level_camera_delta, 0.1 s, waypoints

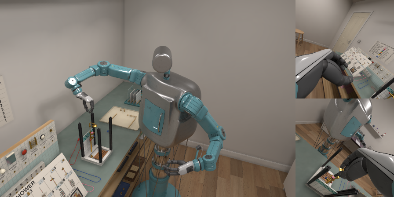R -362 776 1289, 6 100 -4, 93 -7 -36, 9, tips 15 35 125, 21 59 125, 4 60 125. L 155 844 872, -84 26 48, 50 0 87, 31, tips 15 -23 125, 21 -70 125, 4 -70 125. Base. Camera 1125, 3 46 89, 100 -6 0

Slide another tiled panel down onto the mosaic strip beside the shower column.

R500500500500500502499t500500500i500500500m500500500 L501500501499500500499t500500500m500500500 B497495478
